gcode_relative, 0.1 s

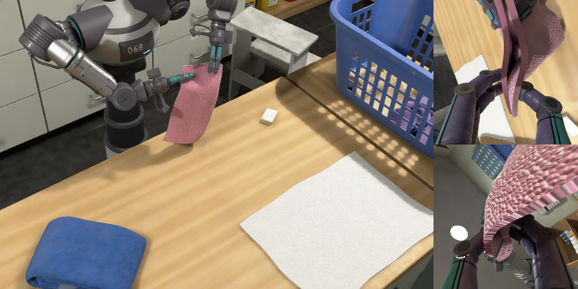R 375 -7 233, 27 95 12, -64 27 -72, 3, tips 0 -8 98, 8 7 98, -8 5 98. L 395 49 244, 43 -45 -79, -68 42 -60, 2, tips 0 9 97, 8 -5 97, -8 -3 97. Camera 1234 -649 1076, -53 46 -71, 61 79 5

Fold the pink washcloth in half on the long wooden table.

T1 G91 G1 X0.0 Y0.0 Z0.0 A0.0 B0.0 C0.0 S0.0
T2 G91 G1 X0.0 Y0.0 Z0.0 A0.0 B0.0 C0.0 S0.0
